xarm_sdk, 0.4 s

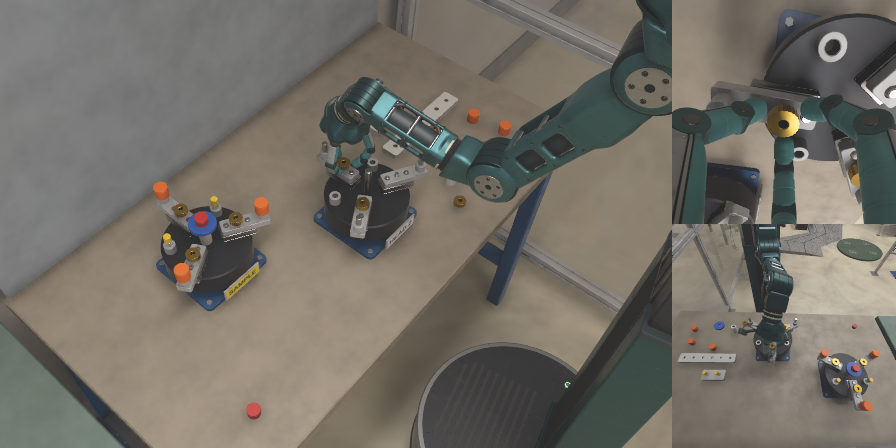R 565 -56 137, 0 0 -100, -85 53 0, 34, tips 0 -25 152, 22 12 152, -22 13 153. Camera 120 824 1221, 28 -53 -80, -88 -48 1
arm.set_servo_cartesian([564.6, -55.9, 136.5, -179.8, -0.1, -122.2])
arm.set_gripper_position(194)
arm.move_thumb(0.0, -25.4, 152.4)
arm.move_index(21.6, 12.5, 152.3)
arm.move_middle(-21.8, 12.6, 152.9)

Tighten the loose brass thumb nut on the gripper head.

arm.set_servo_cartesian([563.9, -55.6, 135.4, -179.8, -0.1, -122.2])
arm.set_gripper_position(140)
arm.move_thumb(0.0, -20.4, 152.4)
arm.move_index(17.6, 10.5, 152.3)
arm.move_middle(-16.7, 9.5, 152.3)
